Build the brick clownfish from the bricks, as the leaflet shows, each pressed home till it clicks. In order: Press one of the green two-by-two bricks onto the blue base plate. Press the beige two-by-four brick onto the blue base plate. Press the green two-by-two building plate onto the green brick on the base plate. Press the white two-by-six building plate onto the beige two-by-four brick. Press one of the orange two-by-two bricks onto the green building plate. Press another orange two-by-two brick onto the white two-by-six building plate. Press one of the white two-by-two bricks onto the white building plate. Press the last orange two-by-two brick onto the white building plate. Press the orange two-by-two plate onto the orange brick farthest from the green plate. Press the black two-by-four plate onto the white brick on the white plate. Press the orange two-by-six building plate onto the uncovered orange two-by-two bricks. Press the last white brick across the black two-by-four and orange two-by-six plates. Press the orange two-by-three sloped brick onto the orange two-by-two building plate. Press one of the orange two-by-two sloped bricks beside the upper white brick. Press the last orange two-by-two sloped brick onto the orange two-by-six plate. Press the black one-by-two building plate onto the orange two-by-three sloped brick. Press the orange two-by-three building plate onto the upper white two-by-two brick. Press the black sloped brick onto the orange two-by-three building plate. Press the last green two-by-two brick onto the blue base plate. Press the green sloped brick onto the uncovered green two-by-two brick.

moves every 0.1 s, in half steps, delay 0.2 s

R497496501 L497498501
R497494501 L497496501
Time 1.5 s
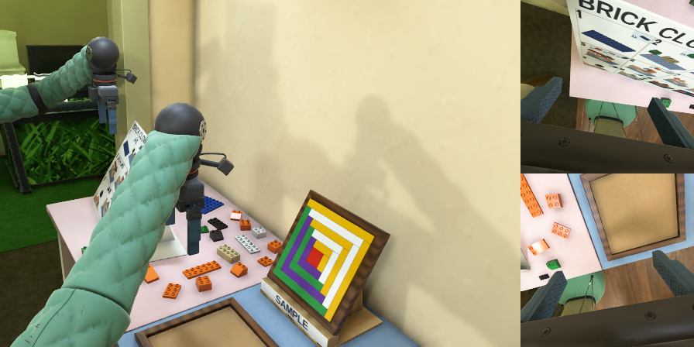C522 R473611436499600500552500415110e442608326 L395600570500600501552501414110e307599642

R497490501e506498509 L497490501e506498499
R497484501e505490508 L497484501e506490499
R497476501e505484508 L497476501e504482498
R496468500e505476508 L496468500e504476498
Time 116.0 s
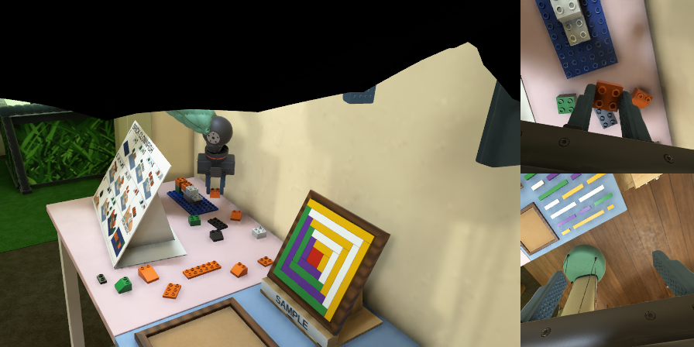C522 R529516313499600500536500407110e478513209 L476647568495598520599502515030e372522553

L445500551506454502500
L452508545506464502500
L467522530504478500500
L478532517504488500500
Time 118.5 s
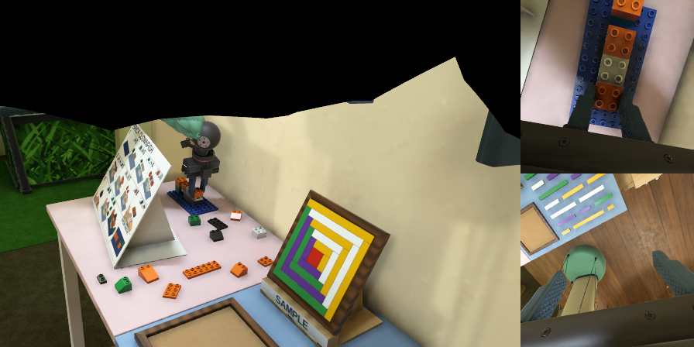C522 R529516313499600500536500407110e478513209 L461655583483596520581502559030e367527553

hold
hold
L498498499e519502495
L499502497
L499506497
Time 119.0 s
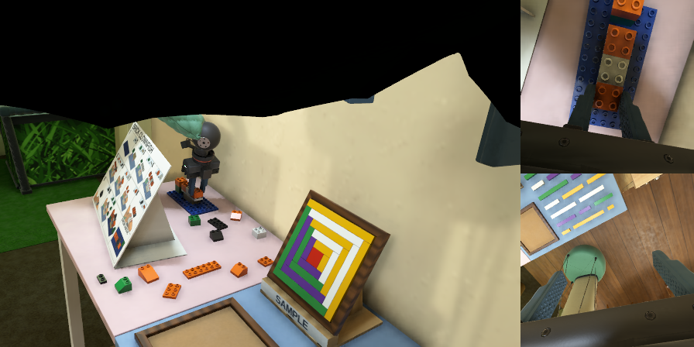C522 R528516313499600500536500407110e478513209 L461655584483596520581502559030e368527553

L499510497
L499514497
L499516497
hold
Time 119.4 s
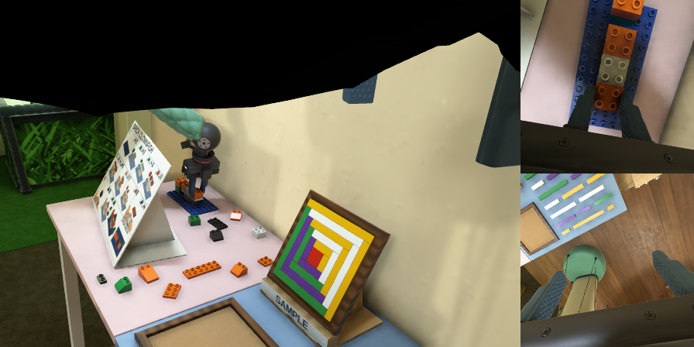C522 R528516312499600500536500407110e478513209 L461656584483596521581501559030e369527553

L499510497
L499504497
L499500497
L499498497
hold
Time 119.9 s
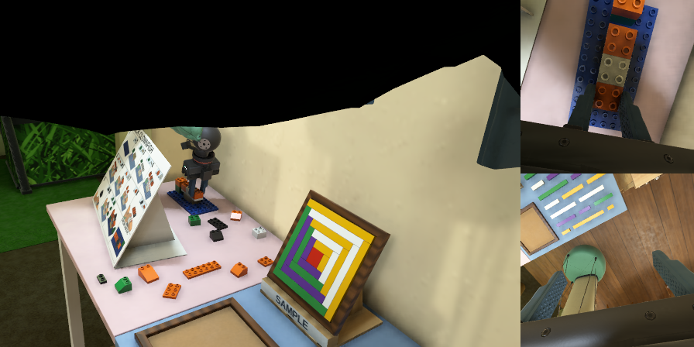C522 R529516312499600500536500407110e478513210 L461656584483596521581502559030e369527553

hold
L496496499
hold
L498496499
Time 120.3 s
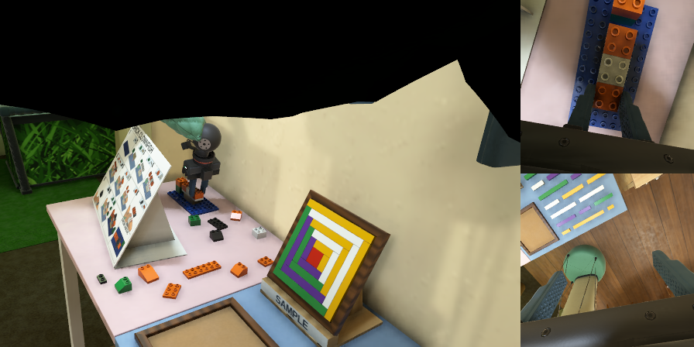C522 R529516313499600500536500407110e478513209 L461656583483596521581502559030e369527553

hold
L499496497500500500515
hold
hold
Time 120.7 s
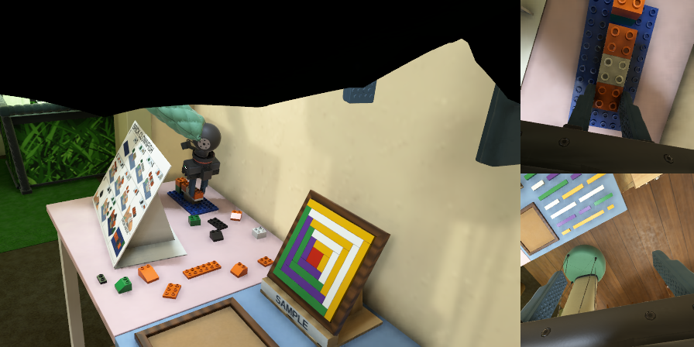C522 R528516313499600500536500407110e478513209 L461656583483596521581502559030e369527553

hold
L498496499
L498486499
L498476499
L507466488500504500505
L518464471498508499500
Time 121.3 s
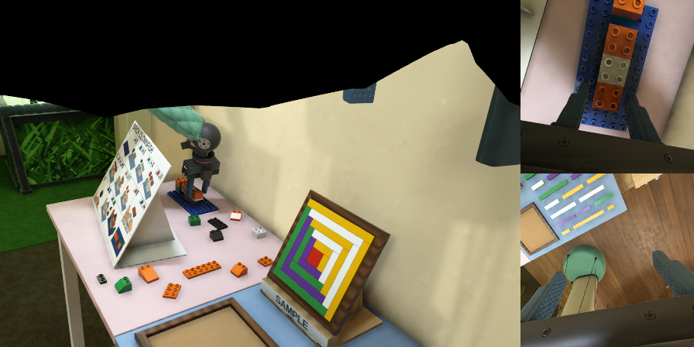C522 R529516313499600500536500407110e478513209 L461656583483596520581502559045e368527553

L539468445496518500500
L555478423492528503497e549502490
L568488407488538504500e564506485
L572494406488544504500e566514481
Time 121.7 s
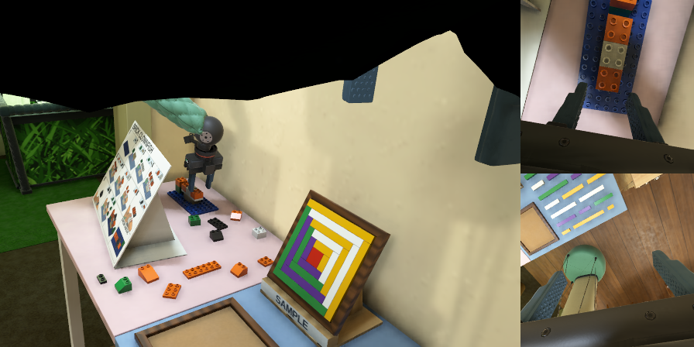C522 R528516313499600500536500407110e478513209 L465650578485597520584502554050e368524554

L574498402486554503500e571514479
L570500401484558502500
L567500404484562502500
L567502402485564500500
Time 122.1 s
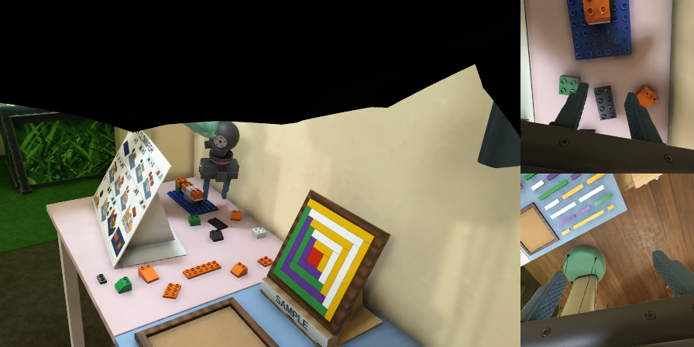C522 R529516313499600500536500407110e478513209 L480649559487598516597508524047e378525551

L568500407486564498500e572518471
L564500410487564499500e573514469
L565502408488562497500e572520466
L567506402488560497500e574526461
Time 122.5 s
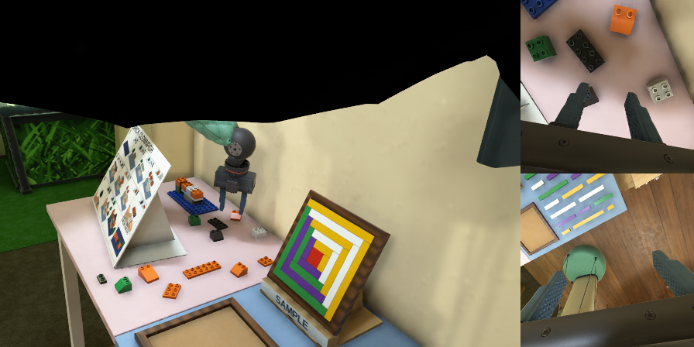C522 R529516313499600500536500407110e478513209 L494649539493599510597509479047e389527547

L566510406491552496500e575528457
L567510408493544497500e578530451
L561516417493534497500e574532450
L552520430495524496500
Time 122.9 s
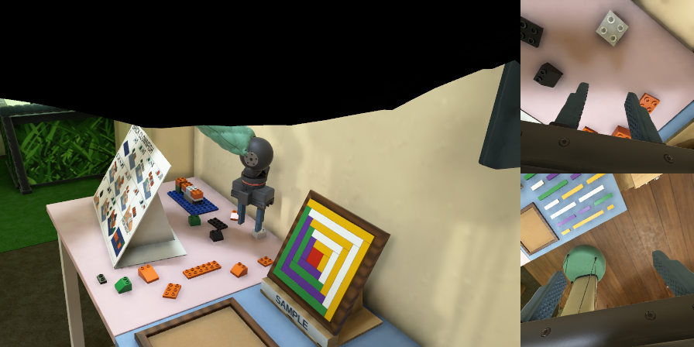C522 R529516312499600500536500407110e478513209 L508651520497600505580505441047e402530541

L532524453497514497500
L514522476499508497500
L503514493
hold
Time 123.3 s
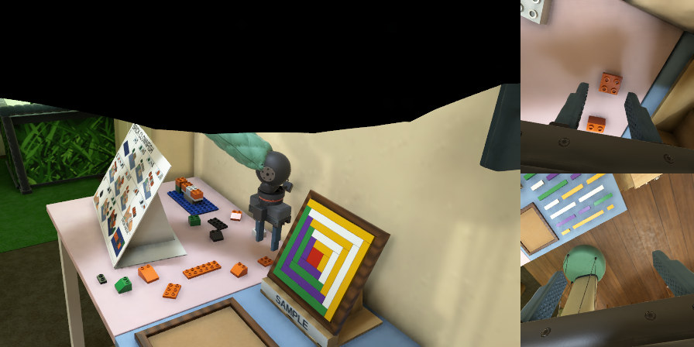C522 R529516312499600500536500407110e478513209 L519655505499600501568501426047e412535534

L497496501500500500500
L497496501
hold
L499508504
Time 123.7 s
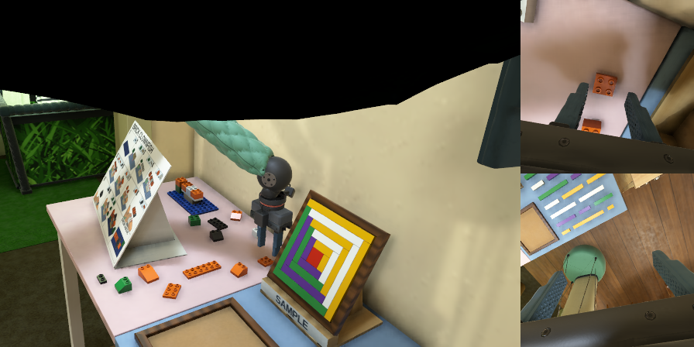C522 R529516312499600500536500407110e478513209 L519657504500600501566501425047e413536533

L498520506
L498532506
L500536506
L499530504
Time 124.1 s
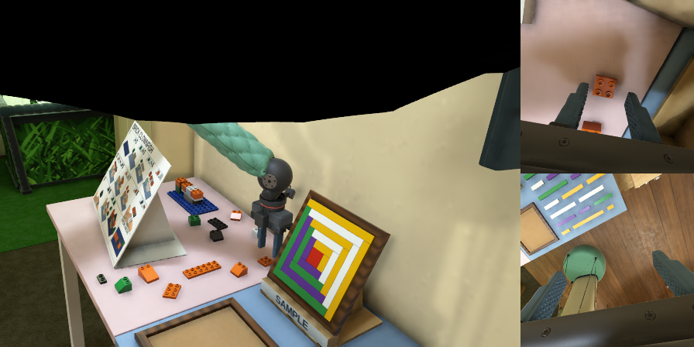C522 R529516312499600500536500407110e478513209 L520659505500600501566501425047e414538532

L497520501e521516480
Le519510484
L497500501
L497498503500500500460
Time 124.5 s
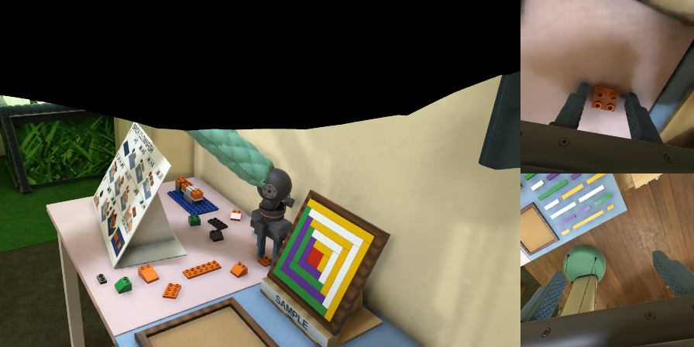C522 R529516312499600500536500407110e478513209 L520666505499600501566501425047e415541530

L497498503500502500460
L497498501500500500460
L497498501500500500460
L498498499500500500490
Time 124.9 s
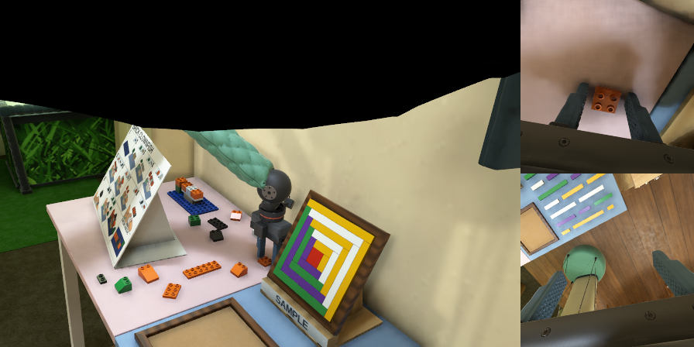C522 R529516312499600500536500407110e478513209 L520666506500600501566501425044e415541530

L498498499500500500490
L497498501500500500490
hold
hold
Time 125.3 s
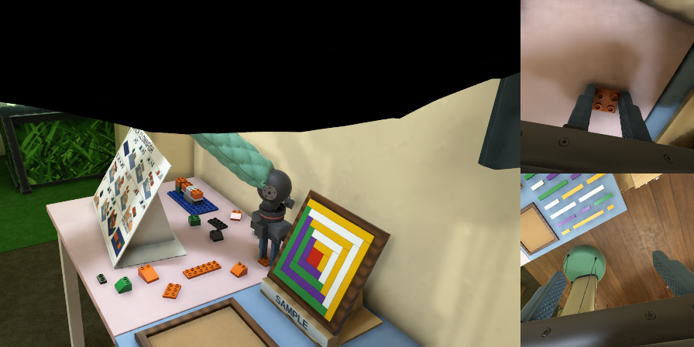C522 R529516312499600500536500407110e478513209 L520666506499600501566501425031e416541530

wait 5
L496498500
hold
hold
hold
L497486503
L492472510500498500500
L479460530500490500500
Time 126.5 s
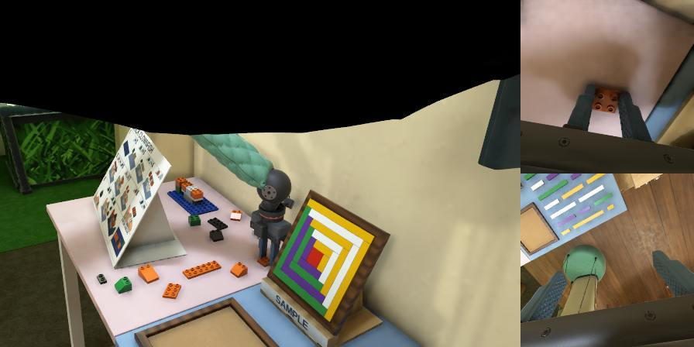C522 R529516312499600500536500407110e478513209 L519666506499600501566501425031e415541530

L462456552500482500500
L444458575500472500500e451476536
L433464585498462499500e441478539
L428472592498450499500e436484537
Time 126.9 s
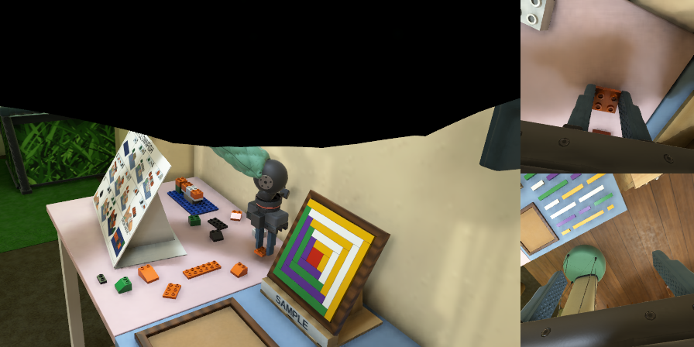C522 R529516312499600500537500407110e478513209 L516660511499600502571502429031e410537535

L427476596500444500500e437486533
L427478596500438500500e439486529
L430478595500436500500e440486526
L428476594500432500500
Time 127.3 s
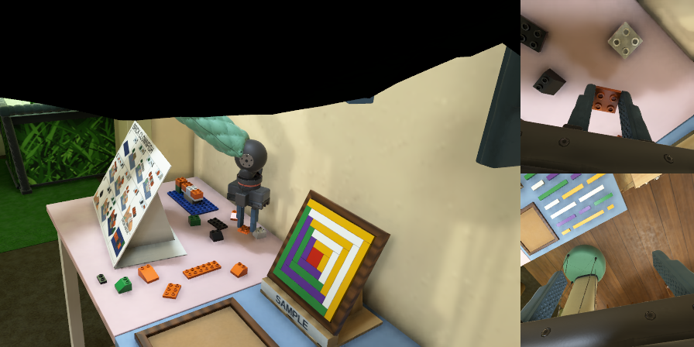C522 R528516312499600500536500407110e478513209 L502654529499600501590501456031e394532544

L427474591500434500500
L425476590500436500500
L423478594499436502500e448488516
L428480594499440502500e454486512
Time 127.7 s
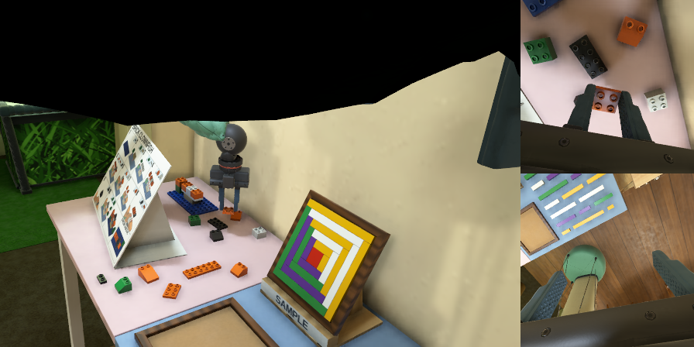C522 R529516312499600500536500407110e478513209 L488649548499600500600501501031e379528550

L430482593502448501500e460490510
L435488586502458501500e467496506
L442498576500466500500e475500503
L453508557500478500500
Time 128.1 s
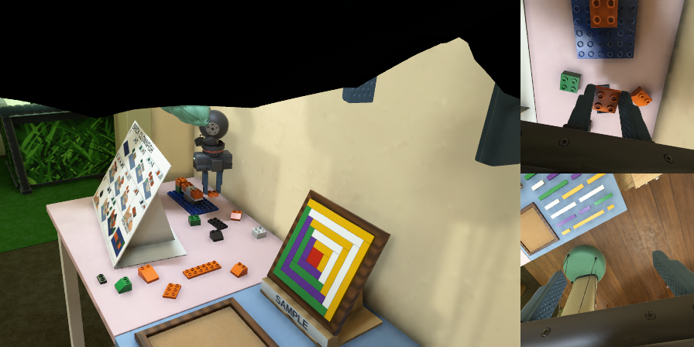C522 R528516313499600500536500407110e478513209 L474646568499600500591501542031e365524554

L465518540502488501500
L481520520502494501500
L493520506501496498500
hold
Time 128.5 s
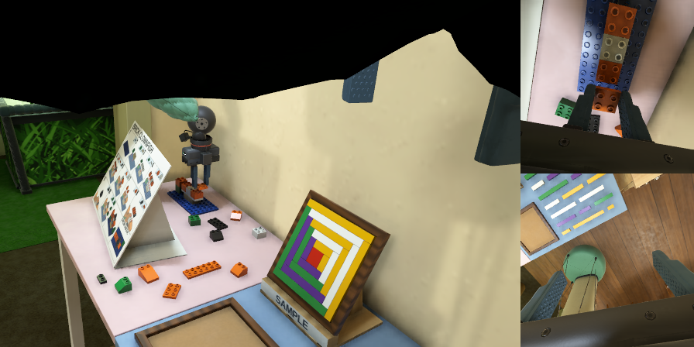C522 R528516313499600500536500407110e478513209 L464648581498600500582502557031e359524555

L498502495
hold
hold
hold
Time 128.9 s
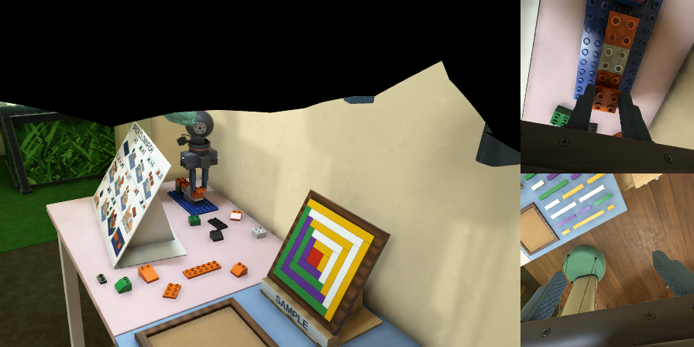C522 R529516313499600500537500407110e478513209 L463651582499600500581501559031e360525555

hold
L501494498
L501494496
L501494496
hold
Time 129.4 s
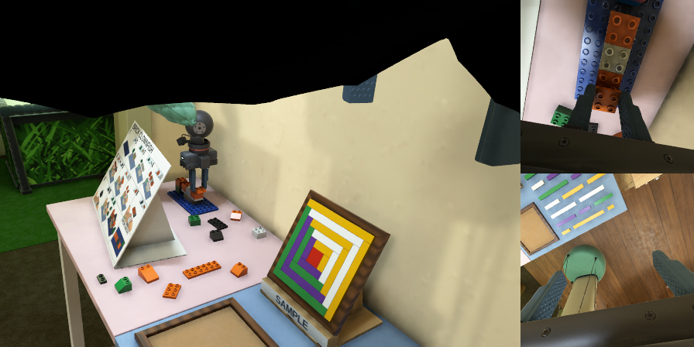C522 R528516313499600500536500407110e478513209 L463651581499600500581501559031e360525555

hold
hold
L496500500
L493504501500502500500
L494506500
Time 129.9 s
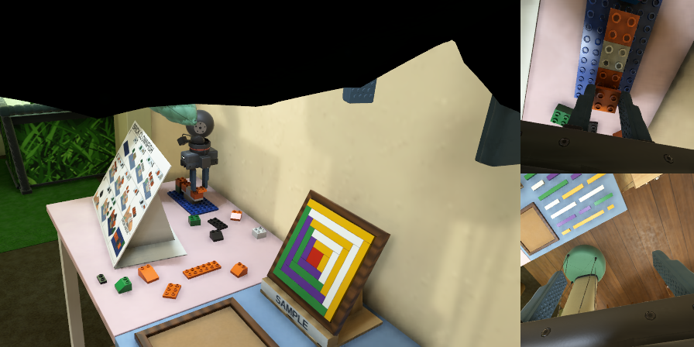C522 R528516313499600500536500407110e478513209 L463651581499600500581501559031e360525555

L496506499
L498502499
hold
hold
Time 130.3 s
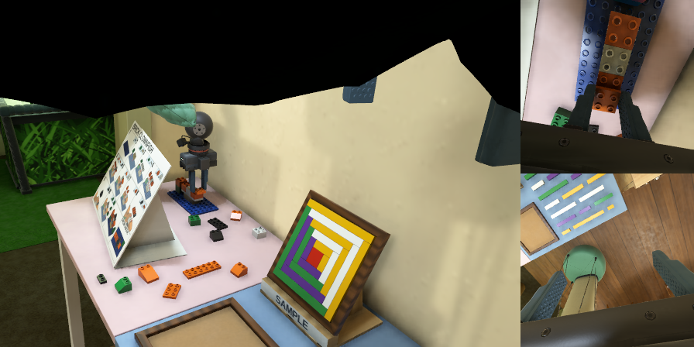C522 R528516313499600500536500407110e478513209 L463652581499600500581501558031e360526554

hold
L498500499
L498502499
L498504499
L498508499
L497510501
L498508499
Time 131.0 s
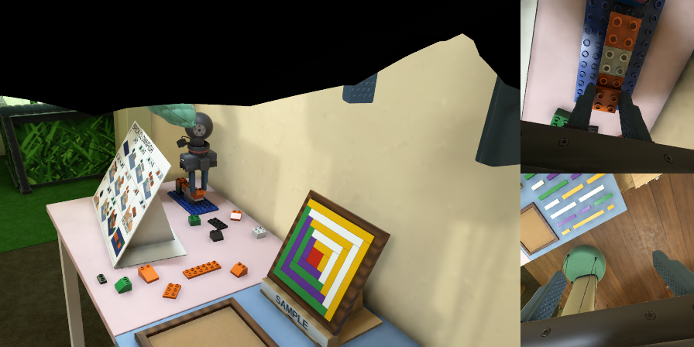C522 R528516313499600500536500407110e478513209 L463653582499600500581501558031e360526554

hold
hold
L498504499
L496500499
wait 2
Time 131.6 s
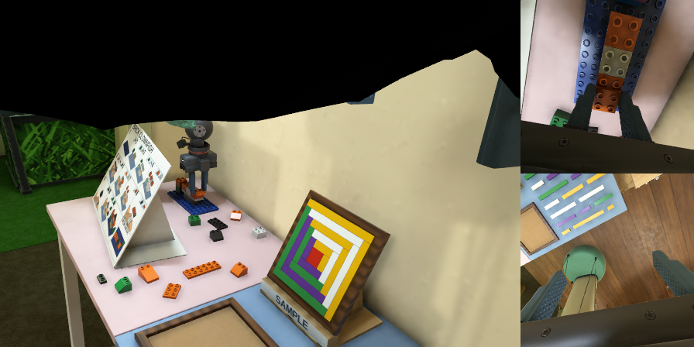C522 R529516312499600500536500407110e478513209 L463653582499600500581501558031e361527554

hold
L498496499
hold
hold
hold
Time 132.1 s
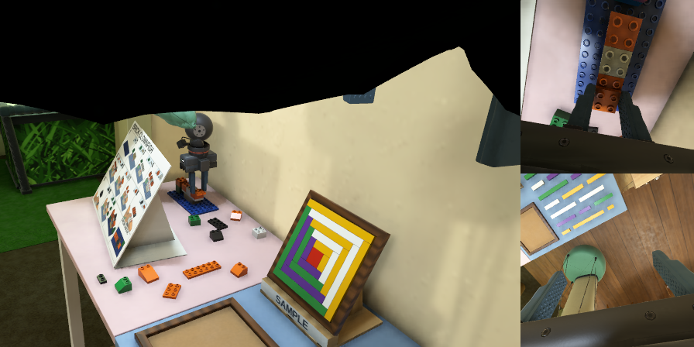C522 R528516313499600500536500407110e478513209 L463653582499600500581501558031e360527554

L499496497500500500514
hold
hold
hold
hold
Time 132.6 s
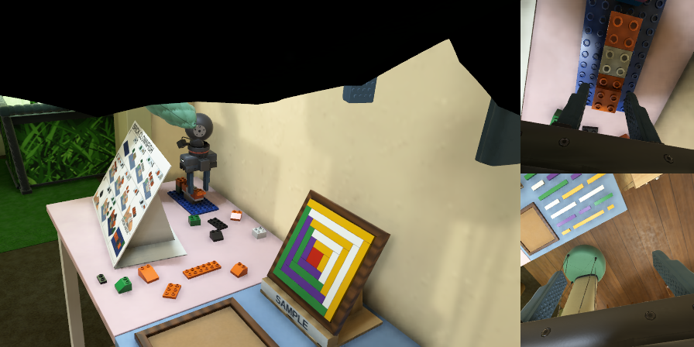C522 R528516313499600500536500407110e478513209 L463653582499600500581501558045e360527554

L496488499
L497478497500502500535
L505470487500514500500
L514468471500526500500
L523474460500542500500
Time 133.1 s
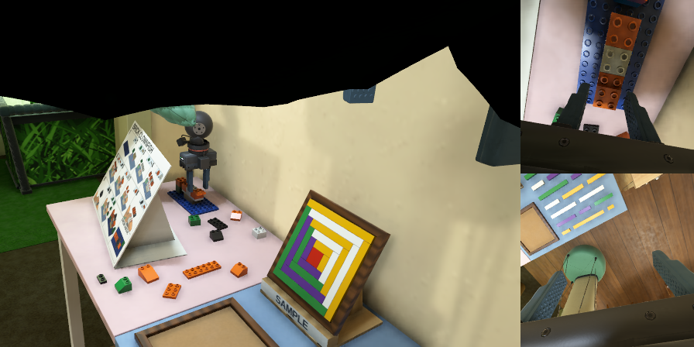C522 R528516313499600500536500407110e478513209 L462651581499600500582501557045e359526555

L528486453500556500500
L531496450500566500500e542508493
L528500453500566500500e542508493
L526500457500566500500e540508492
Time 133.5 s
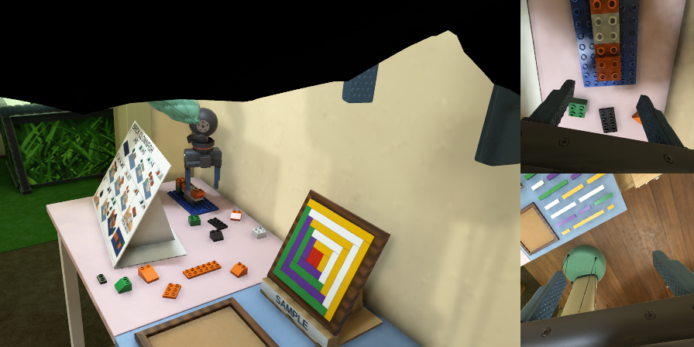C522 R528516313499600500536500407110e478513209 L467647573499600500596501527080e360525555

L523504460500566500500e538512492
L525504460500566500500e541512490
L526506457500568500500e543514489
L527510455500566500500
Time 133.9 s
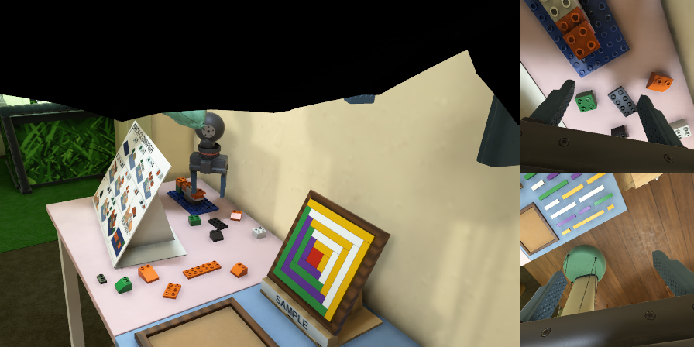C522 R529516313499600500536500407110e478513209 L472648566499600501599501486080e365525554

L526516457500564500500
L525522458500554500500
L523524464501542498500
L514524476501528498500
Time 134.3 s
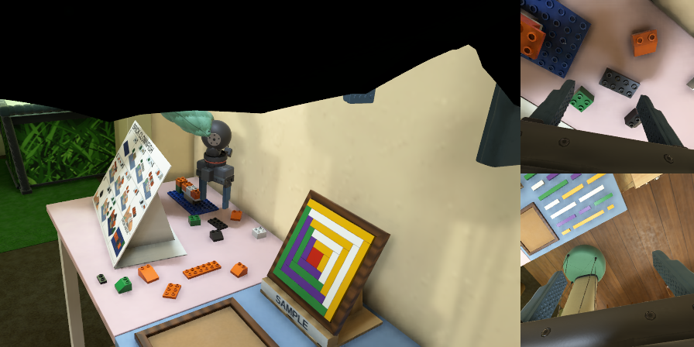C522 R529516313499600500536500407110e478513209 L478652556499600501578501438080e371527552

L505520487500516500500
L500510496500506500500
L498502499500502500500
hold
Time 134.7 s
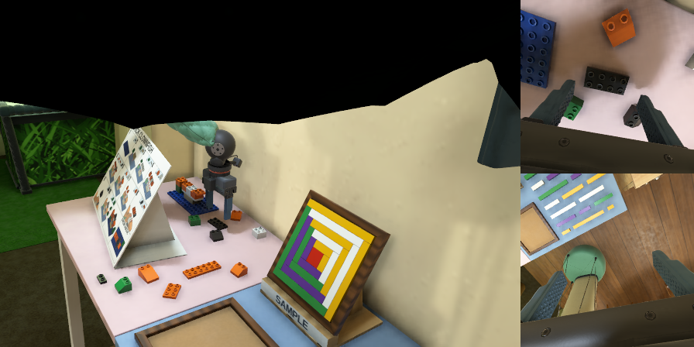C522 R529516313499600500536500407110e478513209 L481657552499600501566501425080e375531551

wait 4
L497498501
hold
hold
hold
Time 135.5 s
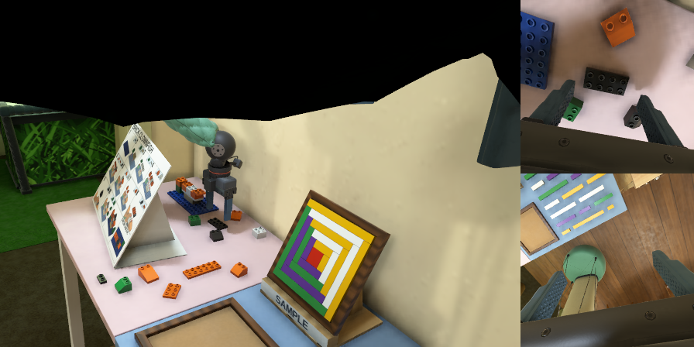C522 R529516313499600500536500407110e478513209 L481657552500600501566501425080e376531550

L497508501
L499522504e526516489
L499532504e529522486
L499534502e532524485
L496528500
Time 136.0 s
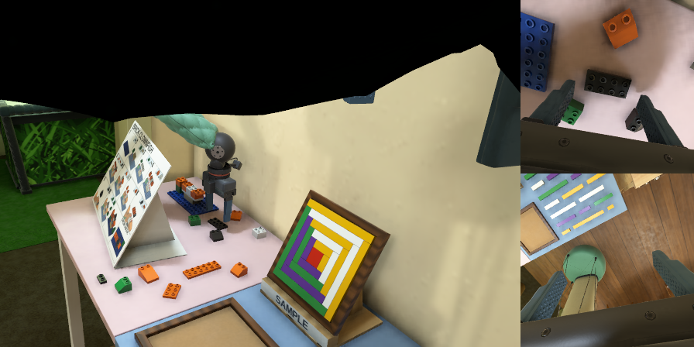C522 R528516312499600500536500407110e478513209 L481660552499600501566501425080e377532550

L496518500
L496506500
hold
hold
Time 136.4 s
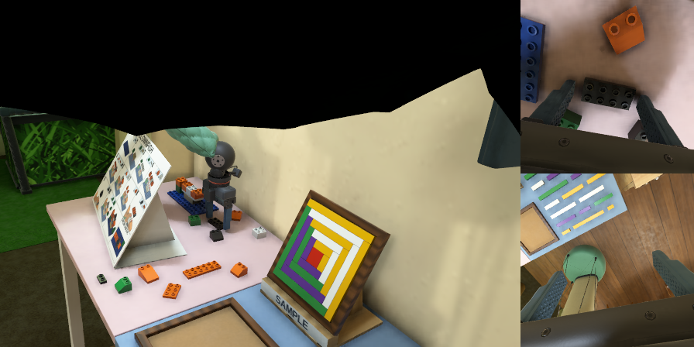C522 R529516313499600500536500407110e478513209 L481666553499600501566501425080e379535549

L500498500500500500460
L500498500500500500460
L498498499500500500460
L498496499500500500460
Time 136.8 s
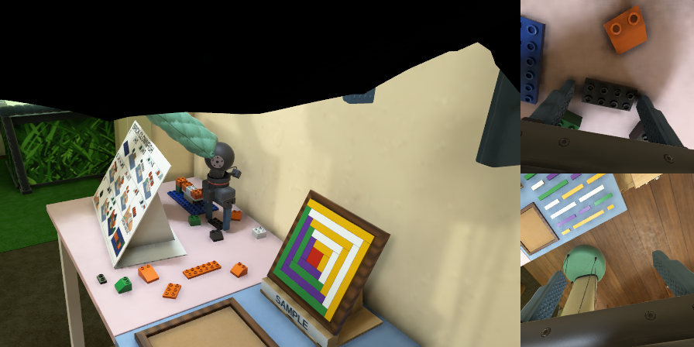C522 R528516313499600500536500407110e478513209 L481666553500600501566501425080e379535548

L498496499500500500490
L498496499500500500490
L498498499500500500490
hold
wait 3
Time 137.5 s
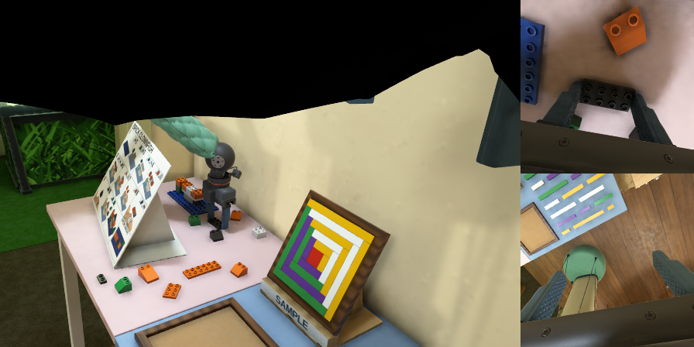C522 R529516313499600500536500407110e478513209 L481666553499600501566501425063e379535548

L496482499
L496466500500506500500
L493442506501520498500
L489432511500536500500
L483428521500552500500
L477436530500562500500e485470511
